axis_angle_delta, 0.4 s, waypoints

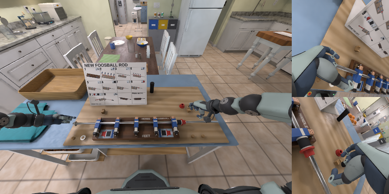R 441 -289 934, -1 -1 -100, 94 35 -1, 24, tips 14 14 91, 14 65 92, 5 36 62, -8 34 55. L 428 406 930, 4 -99 -13, -51 -13 85, 37, tips 13 -5 97, 13 -72 95, 5 -36 62, -9 -34 55. Base. Camera 133 0 1413, 68 -2 -73, -2 -100 0

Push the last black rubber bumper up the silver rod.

right position: 0.0 0.0 0.0; rotation: 0.39 0.03 -0.92 0.7; gripper: 2.4; thumb: 0.0 0.0 0.0; middle: 0.0 0.0 0.0; ring: 0.0 0.0 -0.1
left position: 3.1 -11.4 1.0; rotation: 0.90 -0.43 -0.12 23.8; gripper: 2.6; thumb: 0.0 -0.8 -0.7; index: 0.0 0.8 -0.4; middle: 0.0 0.0 0.0; ring: 0.0 0.0 0.0
base: 0.0 0.0 0.0
